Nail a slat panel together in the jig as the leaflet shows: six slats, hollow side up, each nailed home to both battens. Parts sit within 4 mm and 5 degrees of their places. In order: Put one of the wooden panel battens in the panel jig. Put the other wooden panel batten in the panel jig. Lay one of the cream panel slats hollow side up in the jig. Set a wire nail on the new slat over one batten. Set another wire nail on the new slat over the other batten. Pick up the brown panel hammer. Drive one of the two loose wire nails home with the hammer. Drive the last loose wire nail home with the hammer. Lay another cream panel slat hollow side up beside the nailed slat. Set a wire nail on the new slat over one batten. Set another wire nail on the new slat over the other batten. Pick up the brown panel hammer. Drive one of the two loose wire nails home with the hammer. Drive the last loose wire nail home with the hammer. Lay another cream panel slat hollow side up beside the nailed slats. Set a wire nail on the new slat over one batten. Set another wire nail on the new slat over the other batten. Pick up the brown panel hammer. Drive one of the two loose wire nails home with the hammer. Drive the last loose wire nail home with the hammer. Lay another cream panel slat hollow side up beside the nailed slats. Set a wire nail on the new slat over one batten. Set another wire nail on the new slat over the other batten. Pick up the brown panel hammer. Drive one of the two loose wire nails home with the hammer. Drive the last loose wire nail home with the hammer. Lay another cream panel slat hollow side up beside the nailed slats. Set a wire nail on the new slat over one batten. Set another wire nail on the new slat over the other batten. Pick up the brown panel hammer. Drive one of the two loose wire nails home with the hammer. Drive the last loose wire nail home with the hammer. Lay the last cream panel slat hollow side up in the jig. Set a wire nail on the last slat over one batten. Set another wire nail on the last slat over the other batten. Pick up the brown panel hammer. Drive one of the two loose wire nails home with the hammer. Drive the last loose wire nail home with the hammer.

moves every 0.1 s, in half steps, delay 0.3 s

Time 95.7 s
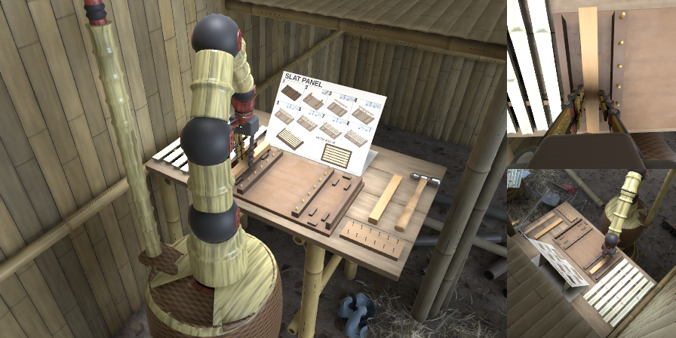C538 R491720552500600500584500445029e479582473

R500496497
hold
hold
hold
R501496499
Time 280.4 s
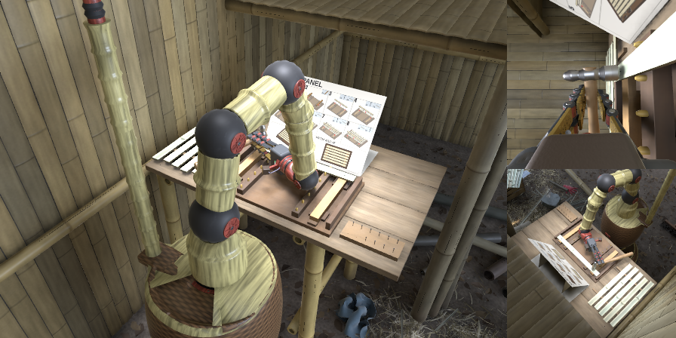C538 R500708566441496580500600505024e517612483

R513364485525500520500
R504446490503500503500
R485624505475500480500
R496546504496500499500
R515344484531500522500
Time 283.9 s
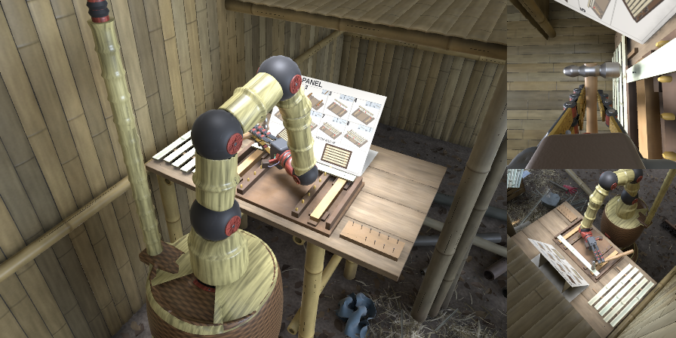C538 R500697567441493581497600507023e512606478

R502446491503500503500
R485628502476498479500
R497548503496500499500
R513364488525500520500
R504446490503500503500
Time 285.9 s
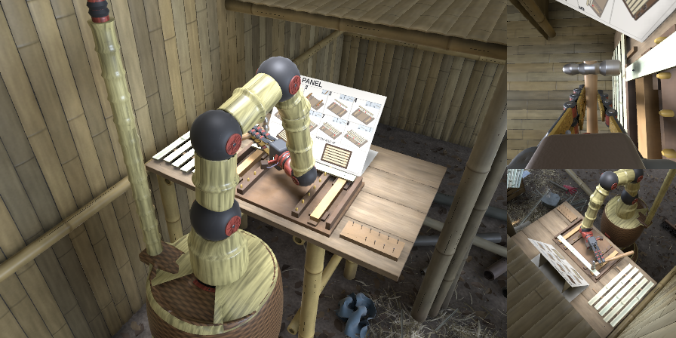C538 R499704566441496581499600504023e512606477

R511314475530498521500
R500410479
hold
hold
R503498500501500501500
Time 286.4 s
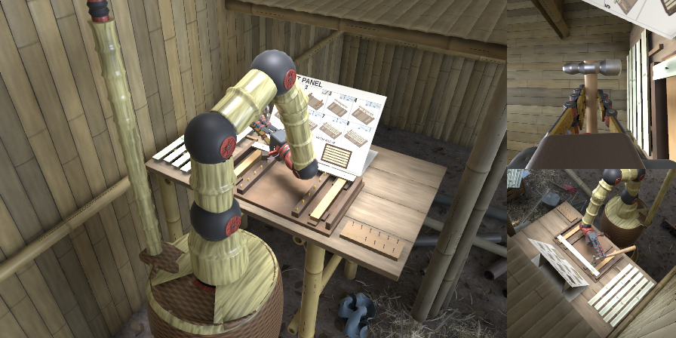C538 R499687563441487580495599512023e509602473

hold
hold
hold
hold
hold
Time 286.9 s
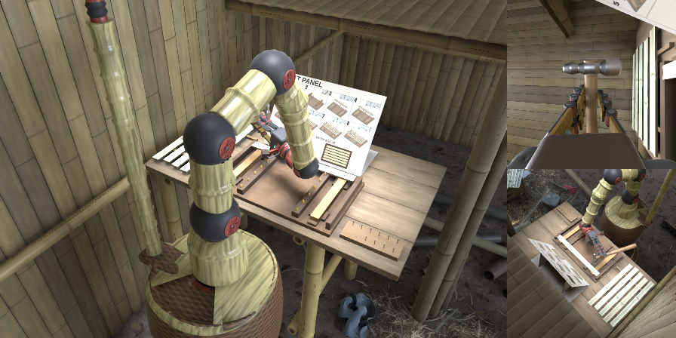C538 R499686563441484579493599515023e510603474

hold
R491630513475500480500
R483720522457502467500
R492566506487502494500
R507358483524500518500
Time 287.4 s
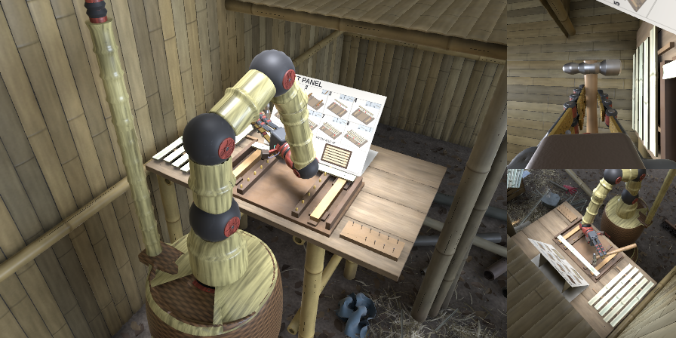C538 R499686563441484579493599515023e510603474

R501450487504500504500
R488630505475500480500
R496548504496500499500
R511362488527500521500
R502446489503500503500
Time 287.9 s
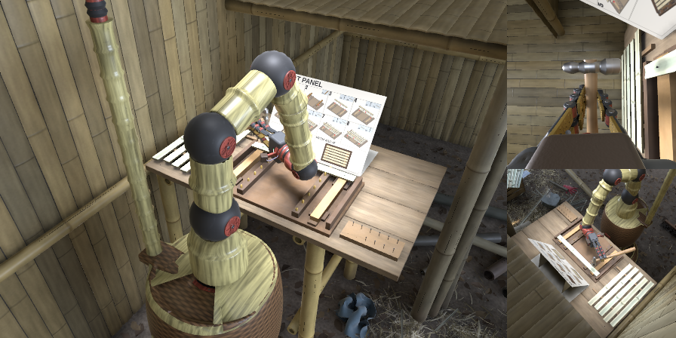C538 R498694565441492580498600508023e510604476

R486626501476498479500
R496546502496498499500
R512364489527500521500
R504446490503502503500
R485624502476500479500
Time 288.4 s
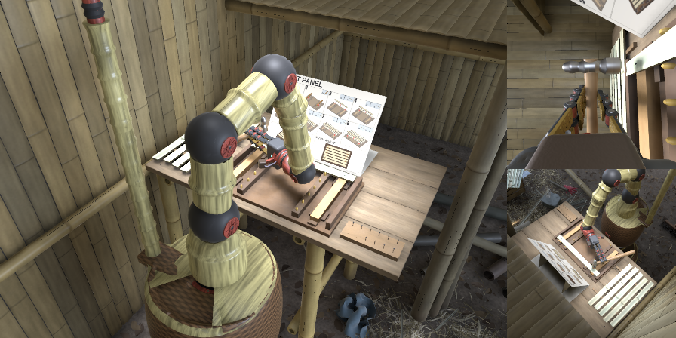C538 R496709565440504580505600499022e513610480

R495544503496500499500
R513342488530500524500
R513310474530498521500
R500408476
hold
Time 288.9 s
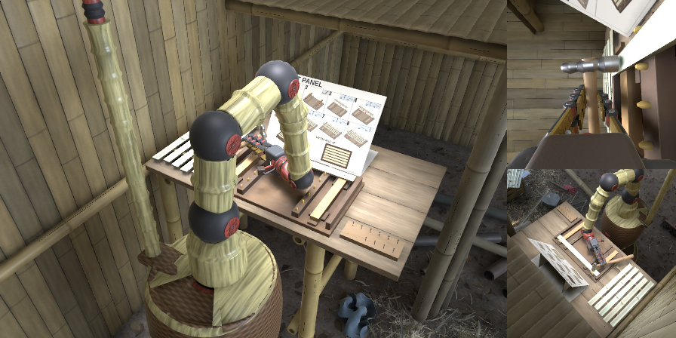C538 R496710566441500580502600502023e513612481

R504498504503500503500
hold
hold
R500492494
Re515490519
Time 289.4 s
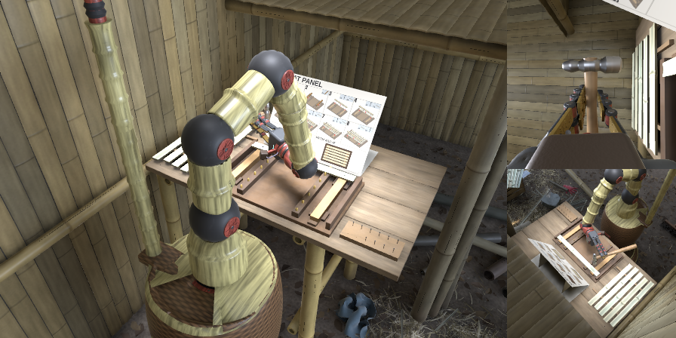C538 R498686563441485579493599514022e509603474

Re515490519
Re512494513
hold
hold
R490630515475502480500
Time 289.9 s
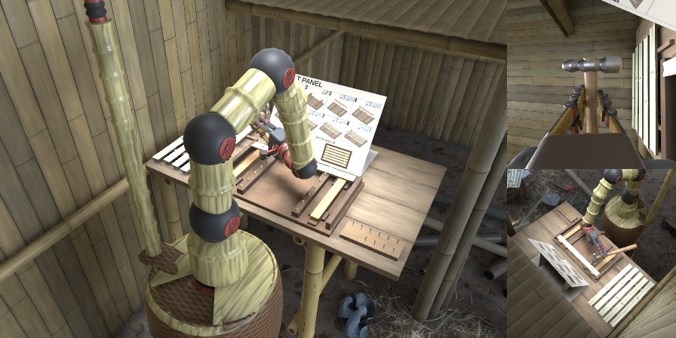C538 R498686563441484579493599514022e510602475

R483722525457502467500
R495566506488500492500
R509358484525500517500
R502450486503500505500
R486632504475500480500
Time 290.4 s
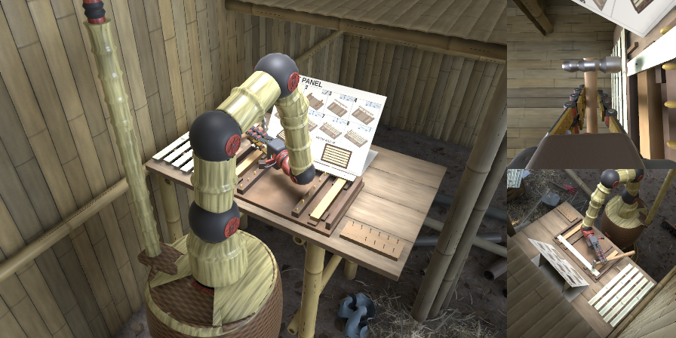C538 R496710566440503580504600499022e514610482

R496548504496500499500
R511364488525500520500
R502446489503500503500
R485626502476498479500
R495546503496498499500
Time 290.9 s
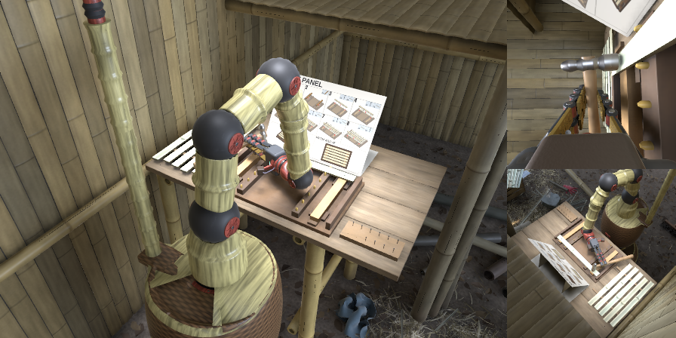C538 R495712566440504580506600499023e514611482

R512366489527500521500
R504448490503500503500
R485626502476500479500
R495546503496500499500
R511364488525500520500
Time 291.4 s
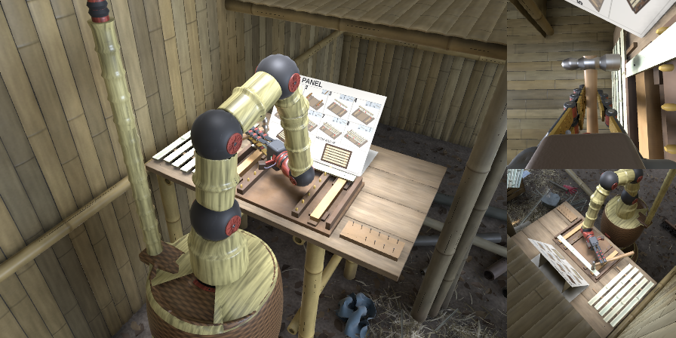C538 R497698565441494581498600506022e512605478

R504448490503500503500
R486626501476500479500
R495548503496500499500
R512364489525500520500
R504448490503500503500
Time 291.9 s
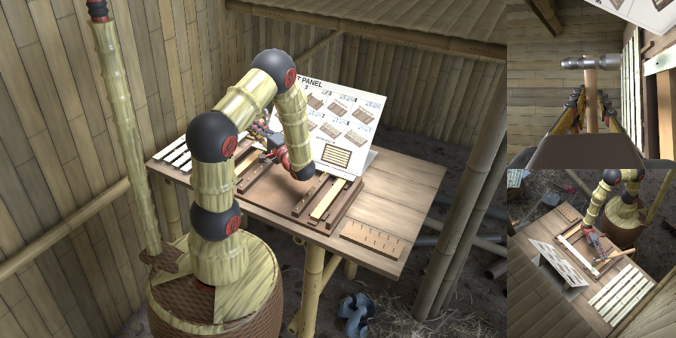C538 R497694564441493580498600507022e510603476

R486626501476498479500
R495548503496500499500
R512366489525500520500
R504448490504500501500
R486626501476498479500
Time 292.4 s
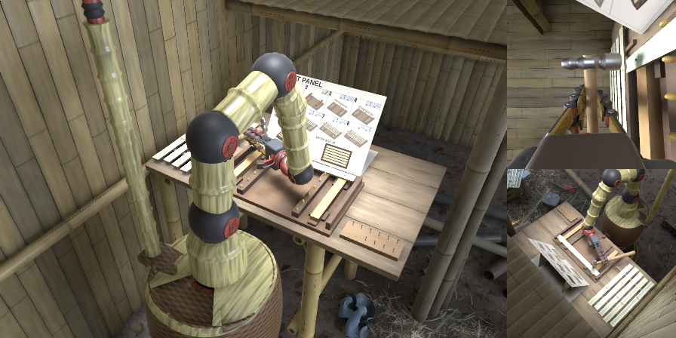C538 R495709564440504580505600498022e513609481

R495546503496500499500
R512364489527500518500
R502448489504500501500
R486624501476500479500
R495544503496500499500
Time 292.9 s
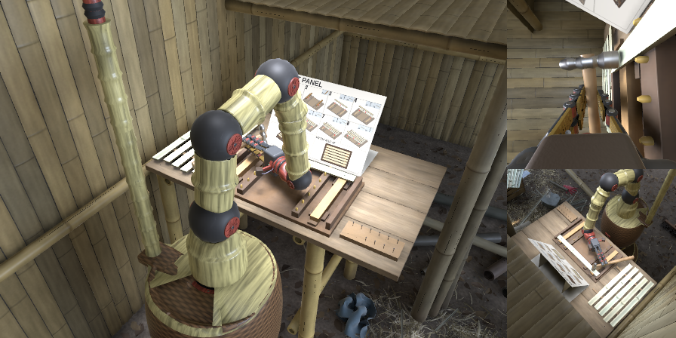C538 R495710565441501581502600501022e513611481

R513342488530500524500
R513314474528498522500
R501410477517498507500
hold
R503498505
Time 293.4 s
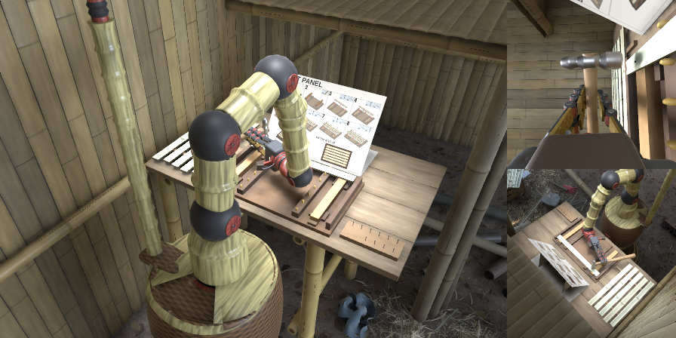C538 R496697564442493581497600507022e510605477

Re514498518
hold
hold
hold
hold
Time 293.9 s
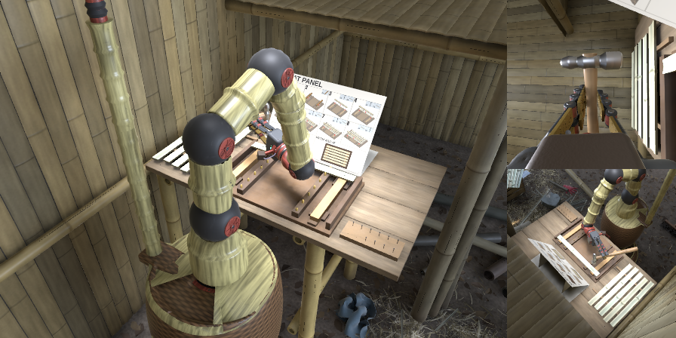C538 R496687562441485579493599513022e509602474

R518494486
R538494472497500497500
R564492455493500493500
R580492445491500492500
R590492438488500492500
